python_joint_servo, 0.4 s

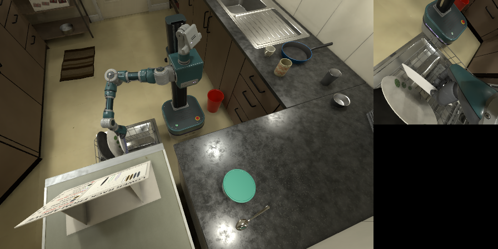R joints 100 117 -120 94 94 -75 -121, 183 -597 494, 6 -43 -90, -11 89 -43, 0, tips 15 36 123, 21 48 124, 5 47 124, -12 47 122, -28 49 109. Torso joints 365. Base. Camera 912 -317 1729, -45 18 -88, 35 94 1
arm.servo_j([1.754, 2.040, -2.092, 1.633, 1.636, -1.316, -2.117])
arm.gripper.move(0.000)
arm.move_thumb(0.015, 0.036, 0.123)
arm.move_index(0.021, 0.048, 0.124)
arm.move_middle(0.005, 0.047, 0.124)
arm.move_ring(-0.012, 0.047, 0.122)
arm.move_little(-0.028, 0.049, 0.109)
torso.move(0.365)
base.move(0.000, 0.000, 0.000)

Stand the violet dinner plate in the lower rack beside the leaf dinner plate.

arm.servo_j([1.778, 2.007, -2.159, 1.559, 1.658, -1.272, -2.164])
arm.move_thumb(0.015, 0.069, 0.106)
arm.move_index(0.018, 0.025, 0.109)
arm.move_middle(0.005, 0.033, 0.113)
arm.move_ring(-0.012, 0.046, 0.121)
arm.move_little(-0.028, 0.050, 0.109)
torso.move(0.363)
